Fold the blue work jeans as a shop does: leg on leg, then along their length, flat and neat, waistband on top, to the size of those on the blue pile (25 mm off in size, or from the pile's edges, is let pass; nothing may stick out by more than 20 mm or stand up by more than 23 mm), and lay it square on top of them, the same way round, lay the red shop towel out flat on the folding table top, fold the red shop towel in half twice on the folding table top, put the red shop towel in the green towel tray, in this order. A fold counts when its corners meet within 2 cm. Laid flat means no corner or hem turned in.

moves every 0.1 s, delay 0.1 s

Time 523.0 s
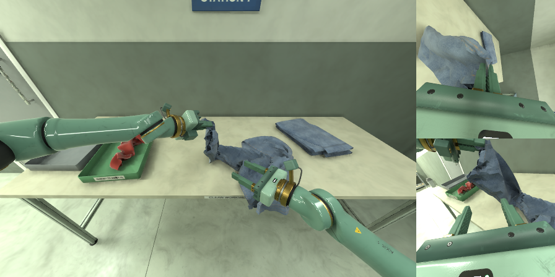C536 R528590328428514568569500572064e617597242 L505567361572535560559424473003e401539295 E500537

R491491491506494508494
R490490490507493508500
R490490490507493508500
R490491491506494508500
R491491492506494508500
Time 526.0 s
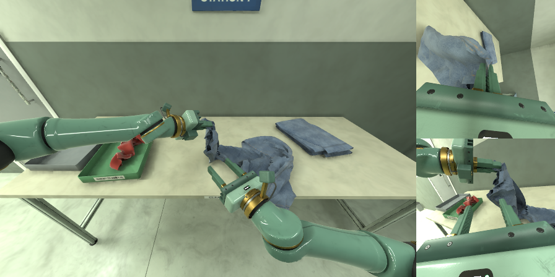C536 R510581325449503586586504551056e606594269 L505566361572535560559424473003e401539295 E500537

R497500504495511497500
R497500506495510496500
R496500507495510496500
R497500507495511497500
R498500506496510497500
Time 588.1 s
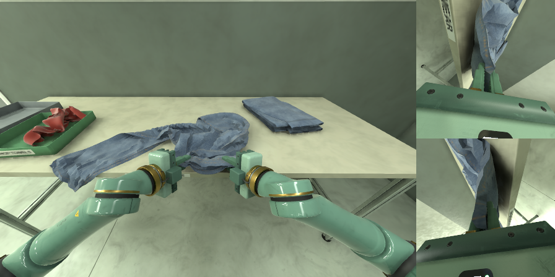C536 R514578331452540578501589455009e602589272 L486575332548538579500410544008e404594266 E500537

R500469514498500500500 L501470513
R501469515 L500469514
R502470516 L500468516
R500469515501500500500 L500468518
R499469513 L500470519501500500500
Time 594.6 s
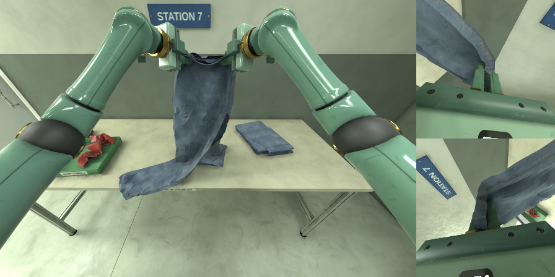C536 R514519394452538579501591458009e579540307 L485516395548536580500409541008e424542305 E500537

R500478499e498477497 L500478499e502477497
R500479500e498478497 L500478499e502478497
R500478499e498477497 L500478499e502477497
R500475498e498476497 L500475499e502475497
R500476498e498476497 L500475498e502475497
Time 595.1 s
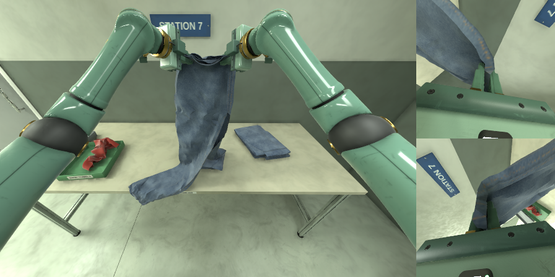C536 R514519397452538579501590457009e578539308 L485517398548536580500409541008e425541306 E500537

R501476499e498476498 L500476498e502476498
R500476499e498476498 L500476499e502476498
R500476499e498476498 L500476499e502475498
R500478499e498478498 L499478499e501477498
R500480498e499480498 L500480499e501479498
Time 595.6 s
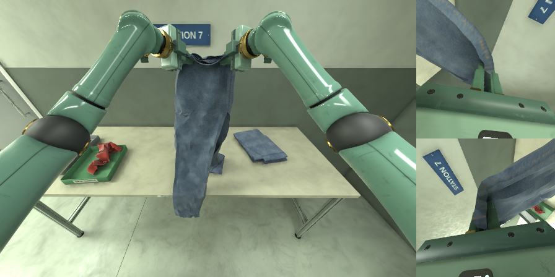C536 R514520399452538579501590457009e577539309 L485517400548536580500409541008e426541307 E500537

R500484498500500500500e500483498 L500483499e500483499
R500487499e500486499 L500486499e500487499
R500490500e499491500 L499490499500500500500e501491499
L500492498
R500496498
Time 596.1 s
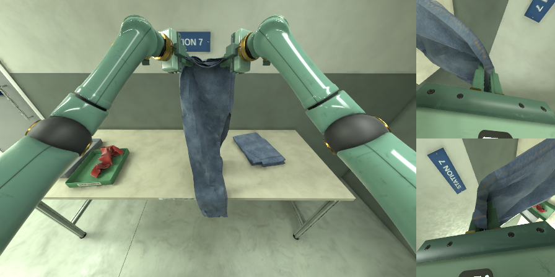C536 R514521400452538579501590457009e576541309 L485519401548537580500409542008e427543307 E500537

hold
hold
hold
hold
hold
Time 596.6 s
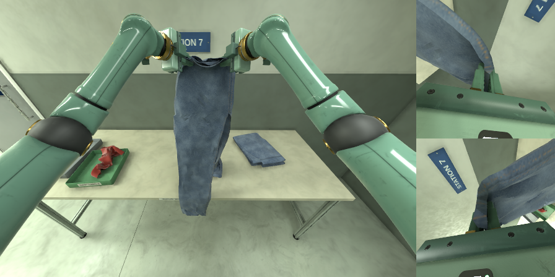C536 R514521400452538579501590457009e576541309 L485519401548537580500409542008e427543307 E500537

hold
hold
hold
hold
hold
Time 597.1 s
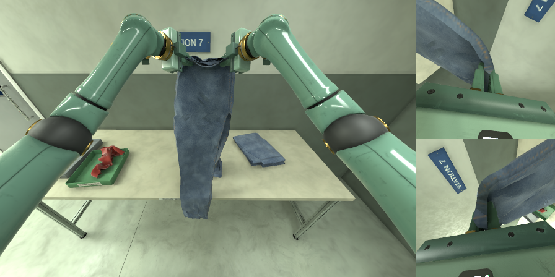C536 R514521400452538579501590457009e576541309 L485519401548537580500409542008e427543307 E500537

hold
hold
hold
hold
hold
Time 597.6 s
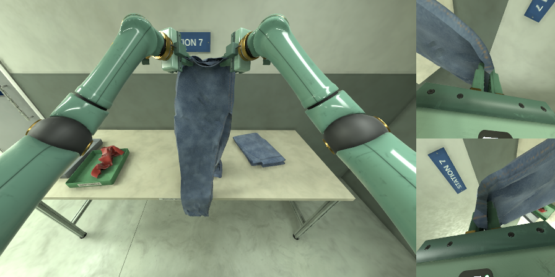C536 R514521400452538579501590457009e576541309 L485519401548537580500409542008e427543307 E500537

hold
hold
hold
hold
hold
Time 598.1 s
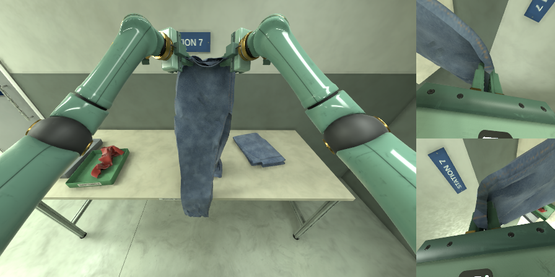C536 R514521400452538579501590457009e576541309 L485519401548537580500409542008e427543307 E500537

hold
hold
hold
hold
hold
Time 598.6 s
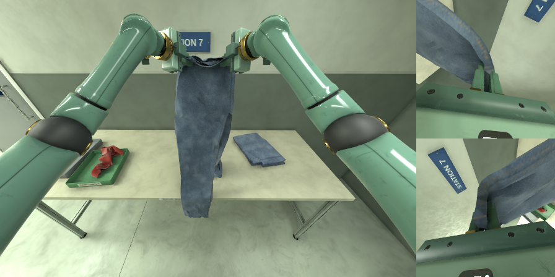C536 R514521400452538579501590457009e576541309 L485519401548537580500409542008e427543307 E500537

hold
hold
hold
hold
hold
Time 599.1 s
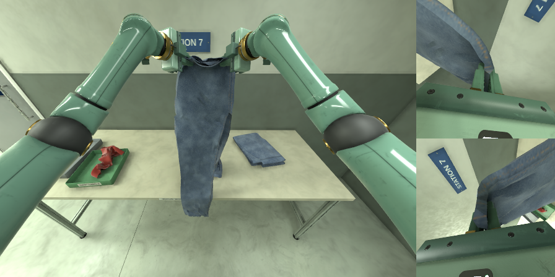C536 R514521400452538579501590457009e576541309 L485519401548537580500409542008e427543307 E500537

hold
hold
hold
hold
hold
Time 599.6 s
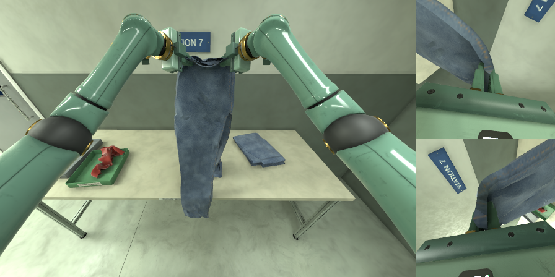C536 R514521400452538579501590457009e576541309 L485519401548537580500409542008e427543307 E500537

hold
hold
hold
hold
hold
hold
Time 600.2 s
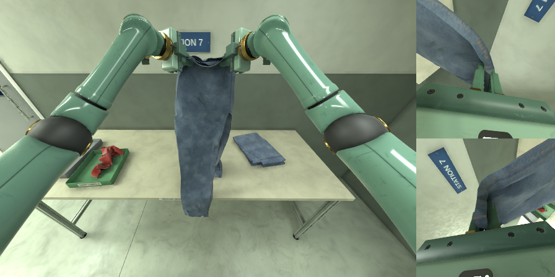C536 R514521400452538579501590457009e576541309 L485519401548537580500409542008e427543307 E500537

hold
hold
hold
hold
hold
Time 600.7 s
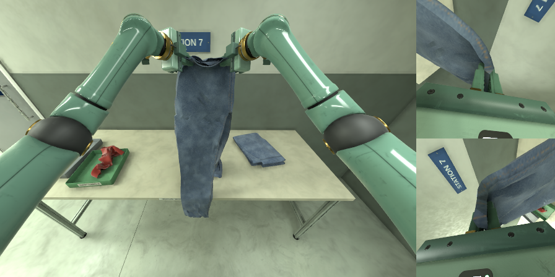C536 R514521400452538579501590457009e576541309 L485519401548537580500409542008e427543307 E500537

hold
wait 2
L500497499
R500495498e499496500 L500494499e500495500
R500489498e499491499 L500488498e499490499
R500483498e499485499 L500482497e500485499
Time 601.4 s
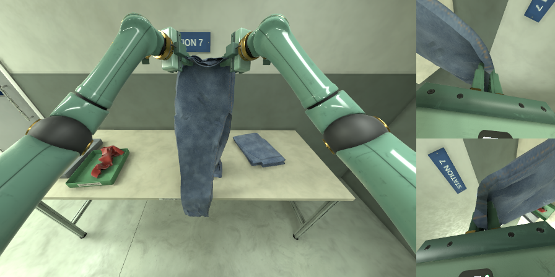C536 R514521400452538579501590457009e576541309 L485519401548537580500409542008e427542307 E500537

R500479498e498481499 L500478497e501481499
R500474498e498477499 L500474498e502477499
R500470498e497473499 L500470499e502473499
R500472498e498474499 L500471499e501474499
R500474498e499476499 L500473498e501476499
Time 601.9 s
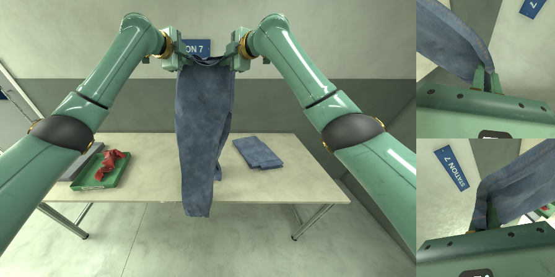C536 R514520401452538579501590457009e575539309 L485517402548537580500409542008e428540308 E500537

R500476499e499478499 L499476498e500478499
R500477499e499478500 L499477499e500478499
R500476499e499477500 L500475499e500477499
R500475498e499477500 L500475498e500477500
R500479498e500481500 L500479498e500481500
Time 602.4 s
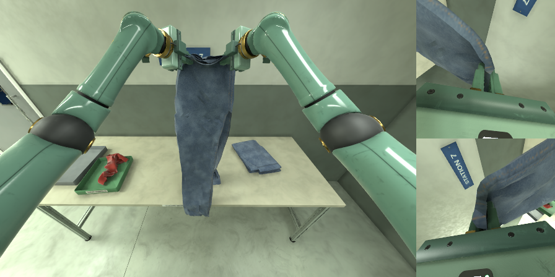C536 R514520401452538579501590457009e574540310 L485517402548537580500409542008e428540308 E500537

R500482498e500483500 L500482498e500484500
R500483498e500484500 L500482499e501484499
R500480498e500482500 L500479499e500481500
R500479498e500480500 L500479498e500481499
R500477498e499479500 L500477497e500480500
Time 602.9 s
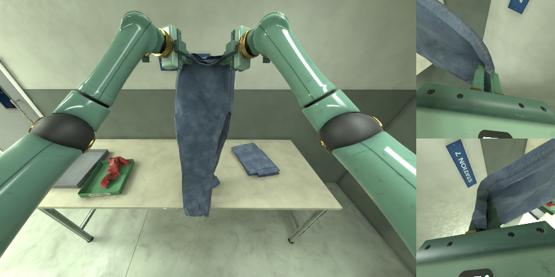C536 R514519401452538579501590457009e574540310 L485517402548537580500409542008e428540308 E500537

R500478498e499481500 L500478498e500481500
R500482498e499483500 L500481498e500482499
R500481499e500482500 L500480498e500482500
R500479499e499481500 L500479499e500481499
R501483498e500484500 L500483498e499483499
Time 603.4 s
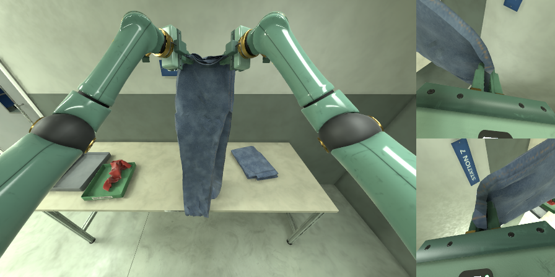C536 R514520401452538579501590457009e573540310 L485517402548537580500409542008e429540308 E500537

R500489497e501489500 L500488498e498489499
R500494498
hold
hold
hold
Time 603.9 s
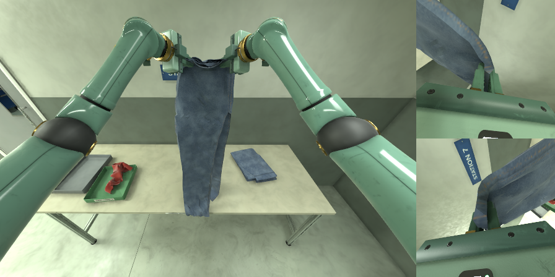C536 R514522402452538579501590457009e574543310 L485520403548537580500409542008e428543308 E500537

hold
hold
hold
hold
hold
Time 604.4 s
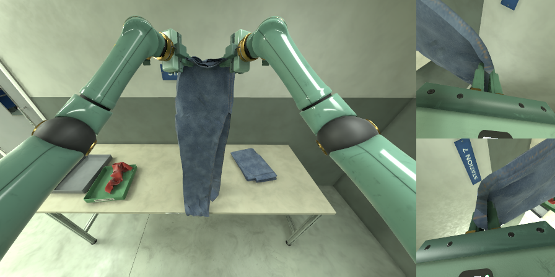C536 R514522402452538579501590457009e574543310 L485519403548537580500409542008e428543308 E500537

R500497497 L500496497
R501487490502500500500 L500487489502500499500
R501476482503500500500 L499477480503500499500
R501470477504500500500 L497472475504500500500
R501470476504500500500 L497470475504500500500
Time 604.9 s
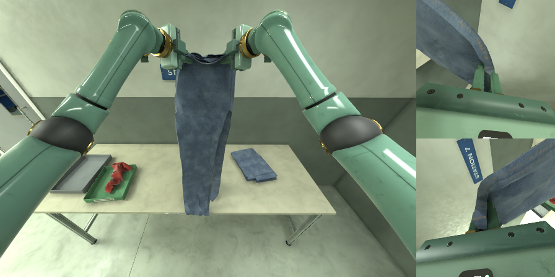C536 R514516397453536580501591459009e576541309 L485514398548535581500408540008e425542307 E500537

R501471477503500500500 L498470478504500500500
R500472478503499500500 L500468480504500500500
R501473479504500500500 L501469480504500500500
R501474479504500500500 L501470479504500500500
R499473477504500500500 L500471478504500500500
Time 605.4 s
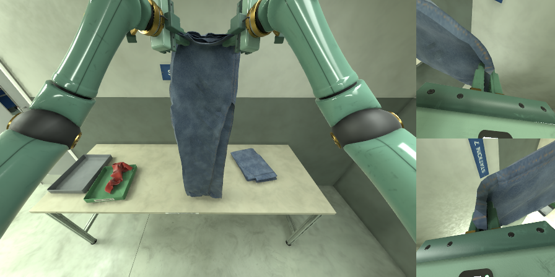C536 R515502386453531583501594465009e580536308 L485499387548529583500406533008e422536306 E500537

R499472476503499500500 L498471477504500500500
R500472477503500500500 L498472478504500500500
R502472478504500500500 L499472480504500500500
R503471478504500500500 L500473479504500500500
R504472479504500500500 L500475479504500500500
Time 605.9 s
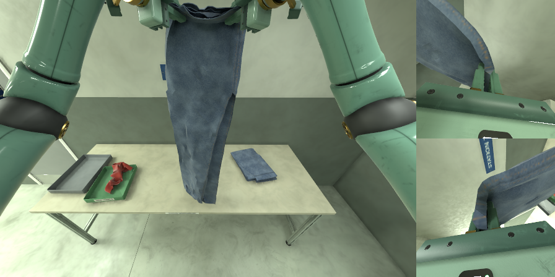C536 R515488375452526584501596471009e582529307 L485484376547524585500404527008e421529305 E500537

R502482486 L500483485
R501493494501500500500
hold
hold
hold
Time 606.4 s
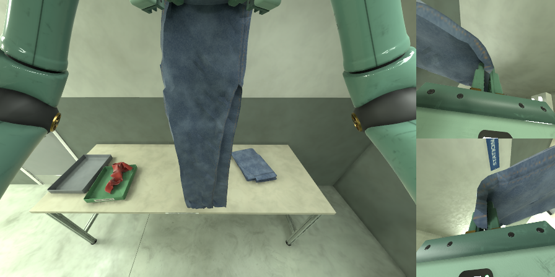C536 R515482371452523585501596474009e582527307 L485479372548522585500403525008e420527305 E500537

hold
hold
B501500500
B503500500
B506500500
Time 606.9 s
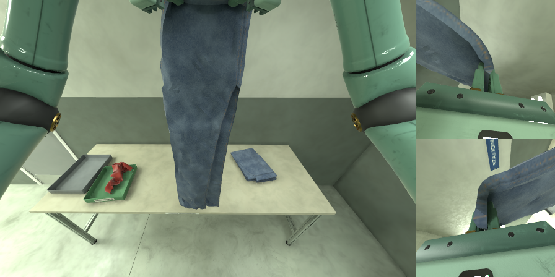C536 R515482371452524584501596473009e582527308 L485479372548522585500403525008e420527305 E500537

B508500500
B511500500
B513500500
B514500500
B516500500
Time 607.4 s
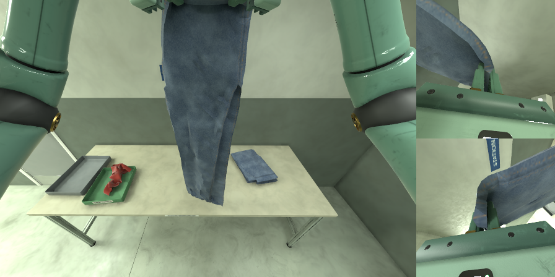C536 R515482371452524584501596474009e582527308 L485479372548522585500403525008e420527305 E500537

B519500500
B520500500
B521500499
B523500499
R501498498 B524500500
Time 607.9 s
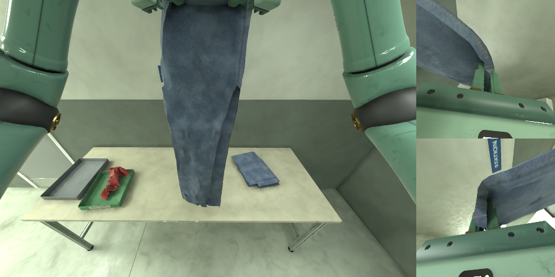C536 R515482371452524584501596473009e582527308 L485479372548522585500403525008e420527306 E500537

B525500500
B525500500
B526500500
B526500500
B526500500
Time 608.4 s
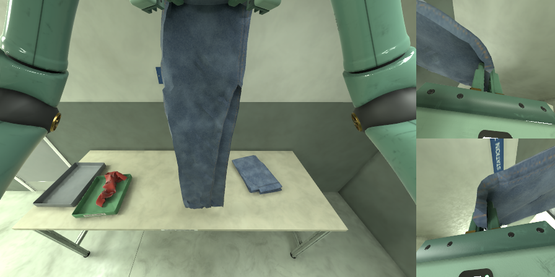C536 R516482371452524584501596473009e582527308 L485479372548522585500403525008e420527306 E500537

B525500500
B525500499
B525500499
B524500500
B523500500
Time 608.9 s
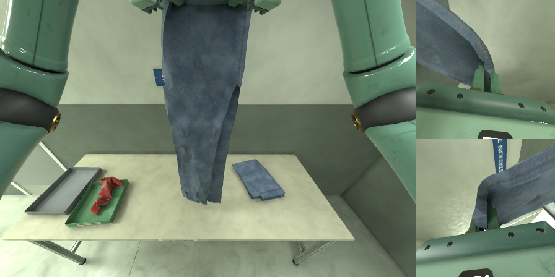C536 R515482371452524584501596473009e582527308 L485479372548522585500403525008e420527306 E500537

B522500500
B520500500
B518500500
B517500500
B515500500
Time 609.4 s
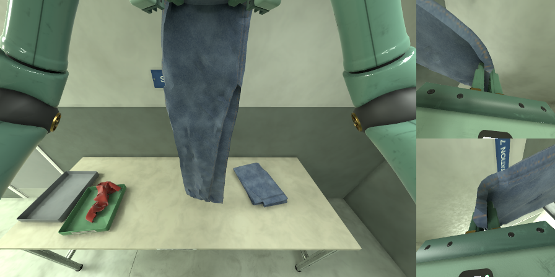C536 R515482371452524584501596473009e582527307 L485479372548522585500403525008e420527305 E500537

B513500500
B510500500
B508500500
B506500500
B504500500
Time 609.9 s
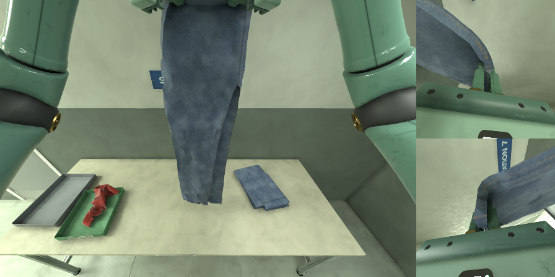C536 R515482371452524584501596473009e582527307 L485479372548522585500403525008e420527304 E500537

hold
hold
hold
R500499498 L500499498
R500499498 L500499498
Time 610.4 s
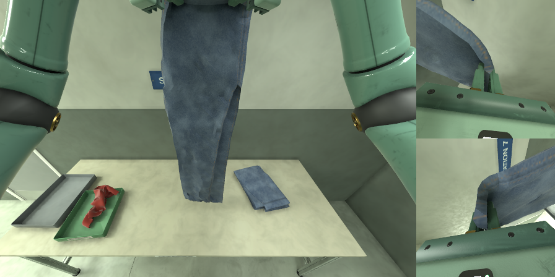C536 R515482371452524584501596473009e582527307 L485479372548522585500403525008e420527305 E500537

hold
hold
hold
hold
hold
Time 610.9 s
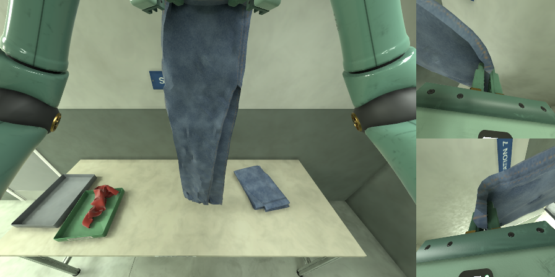C536 R515482371452524584501596473009e582527307 L485479372548522585500403525008e420527304 E500537

hold
hold
hold
hold
hold
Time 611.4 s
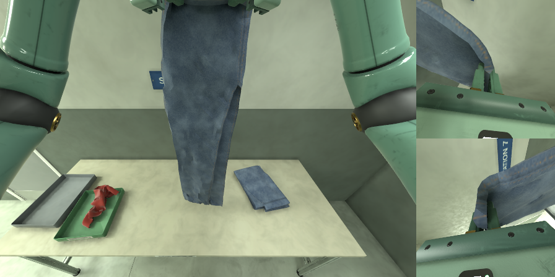C536 R515482371452524585501596473009e582527307 L485479372548522585500403525008e420527305 E500537

hold
hold
hold
hold
hold
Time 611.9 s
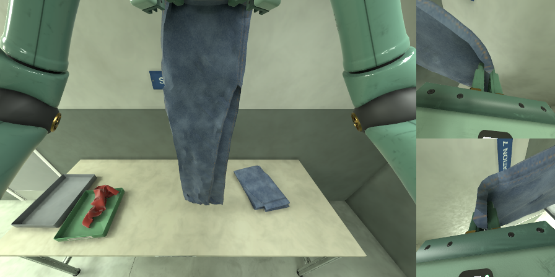C536 R515482371452524585501596473009e582527307 L485479372548522585500403525008e420527305 E500537

hold
hold
hold
hold
hold
